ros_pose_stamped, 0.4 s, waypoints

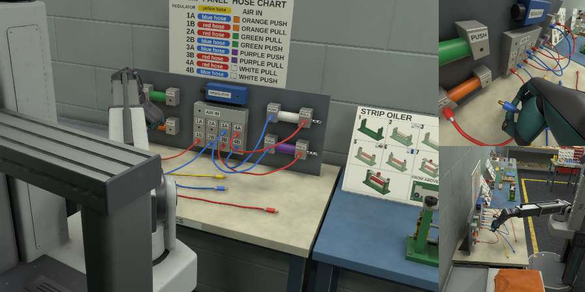R 646 445 137, 23 38 -89, 47 -85 -24, 0, tips 19 35 106, 19 57 101, 7 33 70, -8 29 64, -17 31 56. Base. Camera -583 -575 719, 80 47 -38, 52 -85 4
pose: {position: {x: 0.6456, y: 0.4449, z: 0.1366}, orientation: {x: -0.947, y: -0.222, z: -0.161, w: 0.164}}
gripper: {position: 0.0000}
thumb: {thumb_x: 0.0187, thumb_y: 0.0353, thumb_z: 0.1057}
index: {index_x: 0.0194, index_y: 0.0572, index_z: 0.1013}
middle: {middle_x: 0.0068, middle_y: 0.0326, middle_z: 0.0700}
ring: {ring_x: -0.0075, ring_y: 0.0289, ring_z: 0.0635}
little: {little_x: -0.0168, little_y: 0.0308, little_z: 0.0560}
base: {forward: 0.0000, left: 0.0000, turn_left: 0.000}

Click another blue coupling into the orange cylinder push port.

pose: {position: {x: 0.7096, y: 0.4340, z: 0.0887}, orientation: {x: -0.973, y: -0.062, z: -0.167, w: 0.150}}
gripper: {position: 0.0001}
thumb: {thumb_x: 0.0219, thumb_y: 0.0629, thumb_z: 0.0823}
index: {index_x: 0.0244, index_y: 0.0352, index_z: 0.0833}
middle: {middle_x: 0.0068, middle_y: 0.0327, middle_z: 0.0701}
ring: {ring_x: -0.0081, ring_y: 0.0282, ring_z: 0.0615}
little: {little_x: -0.0160, little_y: 0.0308, little_z: 0.0572}
